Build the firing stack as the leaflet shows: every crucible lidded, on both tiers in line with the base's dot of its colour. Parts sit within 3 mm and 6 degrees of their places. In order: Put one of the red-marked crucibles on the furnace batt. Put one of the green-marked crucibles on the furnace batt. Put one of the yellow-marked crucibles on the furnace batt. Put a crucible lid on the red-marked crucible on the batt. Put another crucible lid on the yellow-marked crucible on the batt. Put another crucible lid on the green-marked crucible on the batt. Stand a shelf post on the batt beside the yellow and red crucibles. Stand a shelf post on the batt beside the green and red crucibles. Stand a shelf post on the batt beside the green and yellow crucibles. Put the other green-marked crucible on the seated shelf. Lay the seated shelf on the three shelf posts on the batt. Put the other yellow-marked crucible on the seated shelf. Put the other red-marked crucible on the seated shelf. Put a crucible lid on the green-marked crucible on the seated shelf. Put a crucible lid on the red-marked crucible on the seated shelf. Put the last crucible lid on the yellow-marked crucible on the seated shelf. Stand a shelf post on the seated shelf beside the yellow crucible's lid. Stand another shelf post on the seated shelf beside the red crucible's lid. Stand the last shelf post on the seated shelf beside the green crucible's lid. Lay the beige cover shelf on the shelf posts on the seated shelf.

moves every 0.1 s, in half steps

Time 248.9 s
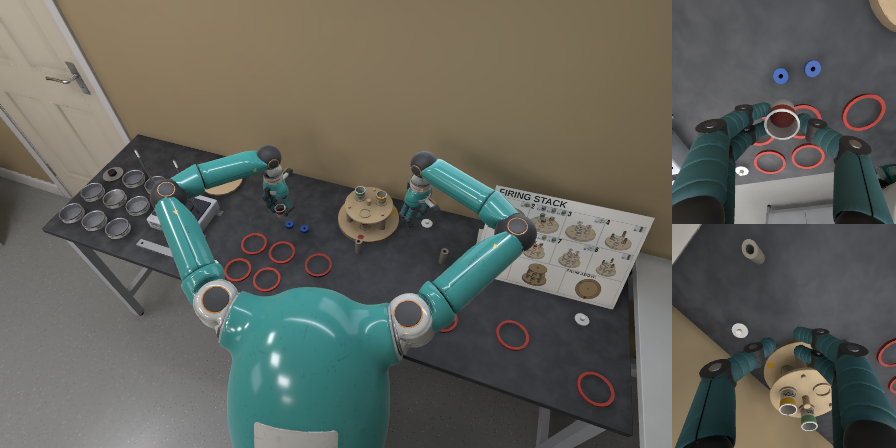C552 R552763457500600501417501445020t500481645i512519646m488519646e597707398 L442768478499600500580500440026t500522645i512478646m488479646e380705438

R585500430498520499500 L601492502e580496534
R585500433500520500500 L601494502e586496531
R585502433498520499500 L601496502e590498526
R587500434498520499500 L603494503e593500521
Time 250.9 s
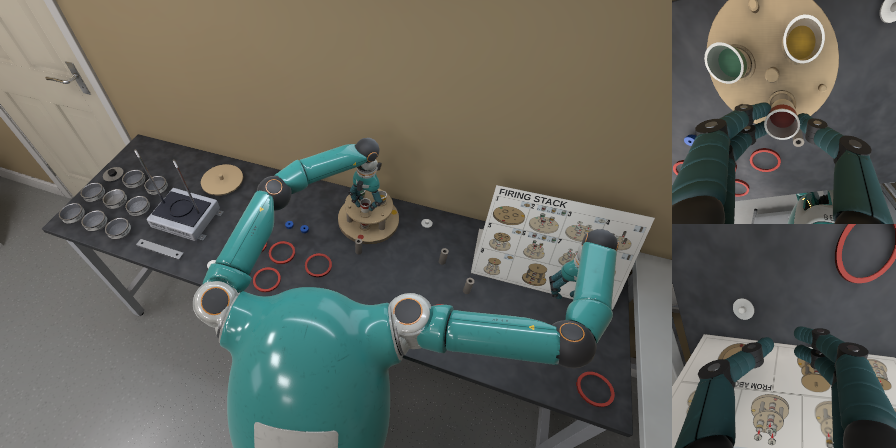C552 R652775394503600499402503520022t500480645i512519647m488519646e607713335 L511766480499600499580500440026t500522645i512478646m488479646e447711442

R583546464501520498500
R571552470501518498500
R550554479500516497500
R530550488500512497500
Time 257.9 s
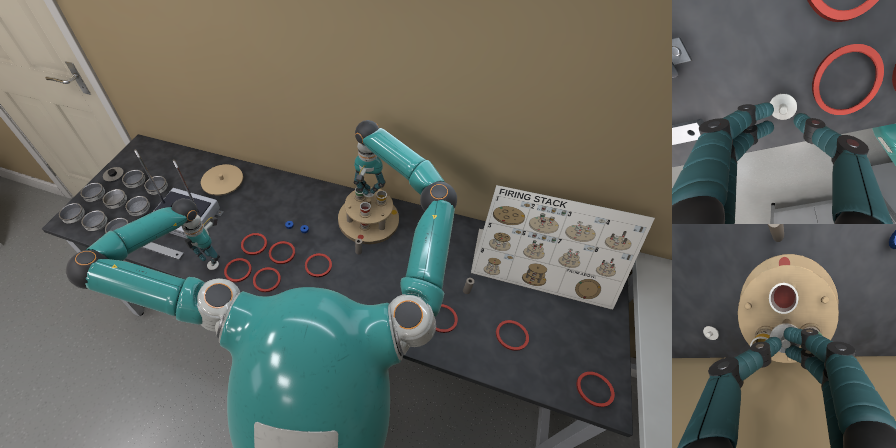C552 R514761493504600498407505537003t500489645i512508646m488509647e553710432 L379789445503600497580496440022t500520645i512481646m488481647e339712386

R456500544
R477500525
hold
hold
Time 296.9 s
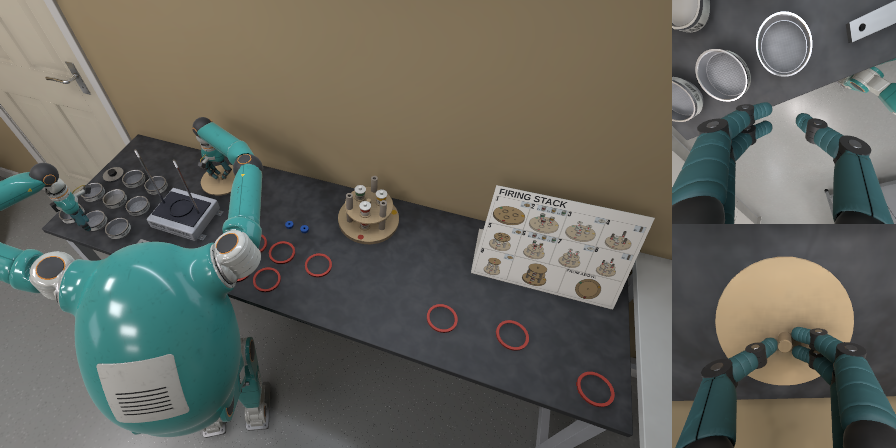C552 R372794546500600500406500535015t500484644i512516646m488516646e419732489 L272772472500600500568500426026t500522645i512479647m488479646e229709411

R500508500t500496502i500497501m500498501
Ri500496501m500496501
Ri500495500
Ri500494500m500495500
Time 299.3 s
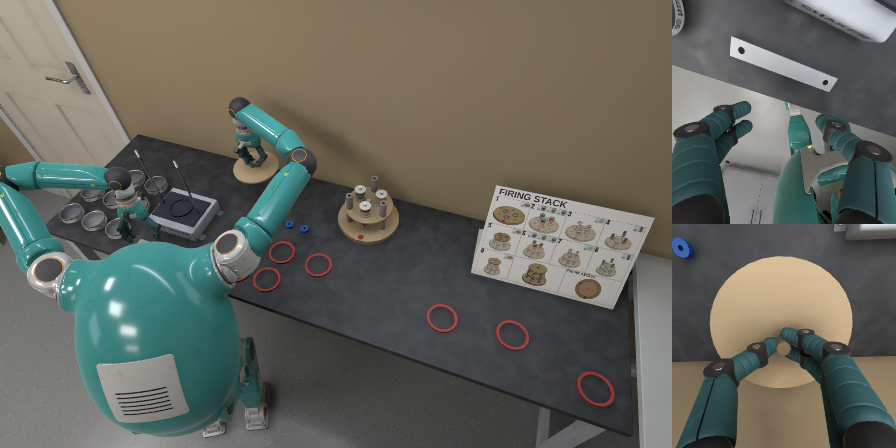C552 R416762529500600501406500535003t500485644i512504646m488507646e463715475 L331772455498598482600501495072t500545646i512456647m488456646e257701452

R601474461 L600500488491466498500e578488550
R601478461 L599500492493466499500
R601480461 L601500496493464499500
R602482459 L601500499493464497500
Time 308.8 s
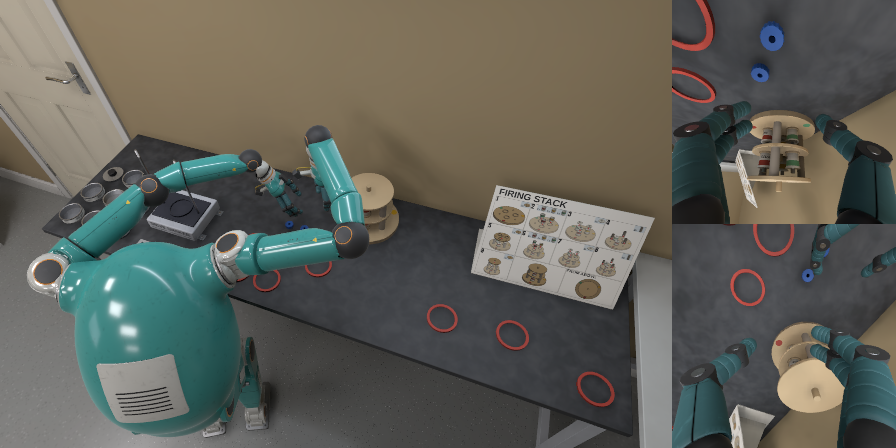C552 R478745468500600500481500598060t500460646i512538646m488538646e497706398 L452774491552585500500500600072t500545646i512456647m488456646e356719456

done
